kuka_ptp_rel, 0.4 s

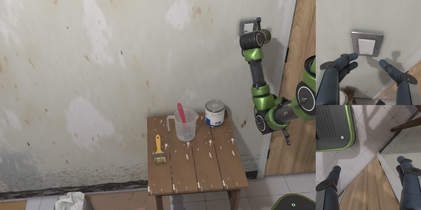R joints 0 0 74 0 -114 0, 363 -221 629, 0 0 -100, 100 0 0, 126, tips 0 -75 146, 12 74 147, -12 74 147. L joints -29 31 118 54 -89 78, 560 -189 1244, 66 -65 -38, -70 -71 0, 48, tips 0 34 146, 12 -32 147, -12 -32 146. Torso joints 618. Camera -145 1138 2058, 56 -52 -64, -73 -68 -9

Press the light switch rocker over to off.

L: PTP_REL {A1 -0.13, A2 0.12, A3 0.10, A4 -0.12, A5 -0.09, A6 0.22}
L: GRIP(48.1)
